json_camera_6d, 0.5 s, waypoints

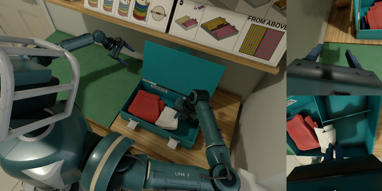R 166 103 909, -25 46 85, 86 51 -3, 8. L -82 -225 1101, 72 40 57, -42 90 -11, 77. Base. Camera 1679, 1 -58 -82
{"right": {"position": [0.166, 0.103, 0.909], "rotation": [0.447, -0.726, 0.522, 0.860, 0.510, -0.026], "gripper": 0.008}, "left": {"position": [-0.082, -0.225, 1.101], "rotation": [0.556, 0.157, -0.816, -0.415, 0.903, -0.109], "gripper": 0.077}, "base": [0.000, 0.000, 0.000]}

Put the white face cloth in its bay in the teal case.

{"right": {"position": [0.191, 0.146, 0.946], "rotation": [0.446, -0.728, 0.520, 0.892, 0.410, -0.192], "gripper": 0.005}, "left": {"position": [-0.082, -0.225, 1.101], "rotation": [0.556, 0.157, -0.816, -0.415, 0.903, -0.109], "gripper": 0.077}, "base": [0.000, 0.000, 0.000]}
